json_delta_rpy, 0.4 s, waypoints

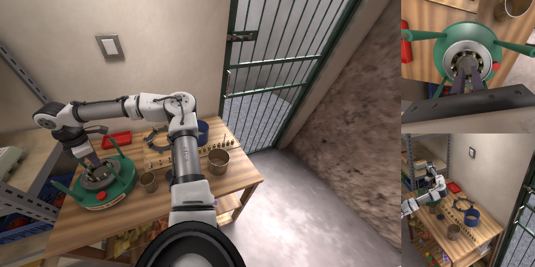R 631 347 167, 0 0 -100, -82 -57 0, 15. Base. Camera 252 -13 616, 72 -12 -68, -16 -99 0

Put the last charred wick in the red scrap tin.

{"arm": {"position": {"x": 33.9, "y": -3.5, "z": -20.0}, "rotation": {"roll": -0.2, "pitch": -0.3, "yaw": 7.4}}, "base": {"forward": 0.1, "left": -0.1, "turn_left": 0.0}}
